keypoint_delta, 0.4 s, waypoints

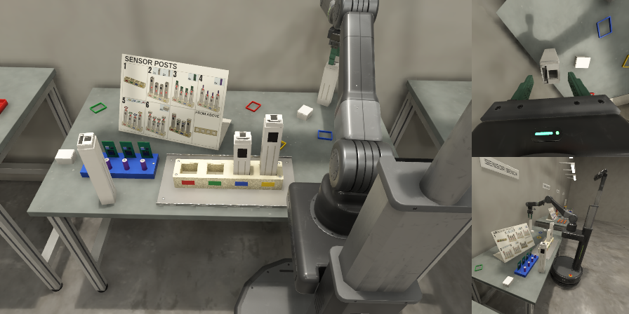R 413 702 1251, 0 100 0, -51 0 -86, 71. Base. Camera 926, 1 72 70, 100 -2 0

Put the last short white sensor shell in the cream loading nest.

R499555499 B500500500
